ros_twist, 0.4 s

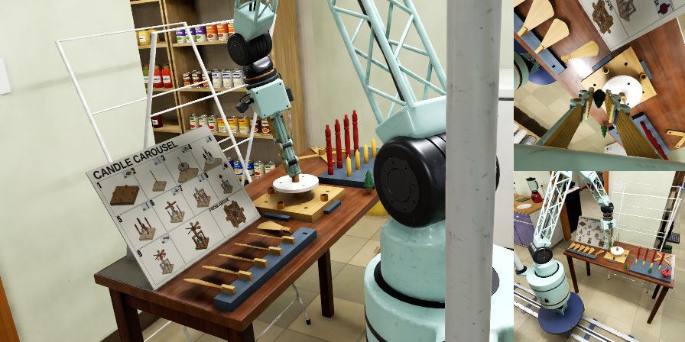R 423 -460 147, -19 -12 -97, 54 -84 0, 29. Base. Camera -14 801 579, 37 -87 -31, -93 -36 -11

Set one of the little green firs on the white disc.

twist: {linear: {x: 0.124, y: -0.111, z: -0.012}, angular: {x: 0.00, y: 0.00, z: 0.00}}
gripper: {position: 0.000}
cmd_vel: {linear: {x: 0.000, y: 0.000}, angular: {z: 0.000}}
